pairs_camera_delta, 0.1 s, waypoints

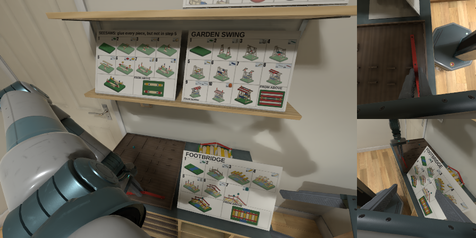R 273 248 334, -53 30 79, 66 -44 61, 113. L -201 383 667, 32 78 54, -11 59 -80, 11. Base. Head 42 36. Camera 741, 0 -81 -59

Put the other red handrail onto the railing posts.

R: position x=+0 y=+0 z=+0 rotation rx=-0.2 ry=+0.4 rz=-0.4 | L: position x=+1 y=-23 z=-7 rotation rx=-0.5 ry=+0.7 rz=-0.1 grip=-2 | base forward=+0 left=+0 turn_left=+0.0 | head pan=-0.9 tilt=+0.1
